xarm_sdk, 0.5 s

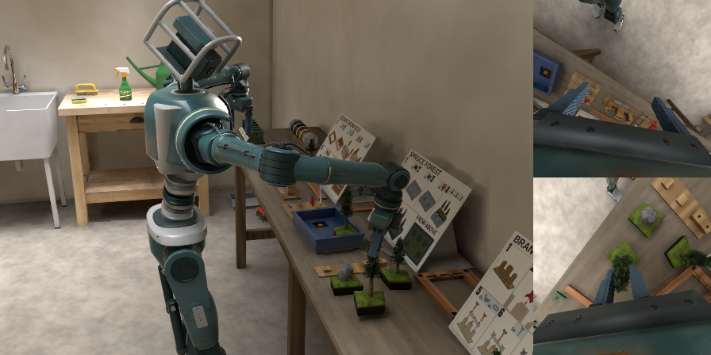R 421 -495 190, -12 10 -99, 64 76 0, 25. L 269 328 315, 0 0 -100, -29 96 0, 110. Base. Camera -241 -1736 877, 27 90 -34, 96 -28 0
right.set_servo_cartesian([420.9, -495.2, 190.2, -179.9, -9.3, 139.9])
right.set_gripper_position(196)
left.set_servo_cartesian([269.5, 328.4, 314.5, 179.9, 0.2, -163.1])
left.set_gripper_position(850)
base.move(0.0, 0.0, 0.0)

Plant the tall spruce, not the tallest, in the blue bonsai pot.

right.set_servo_cartesian([423.7, -431.1, 274.5, -179.8, -9.3, 132.5])
right.set_gripper_position(3)
left.set_servo_cartesian([269.2, 328.8, 314.5, 179.9, 0.2, -163.1])
base.move(-0.2, 0.1, 0.0)
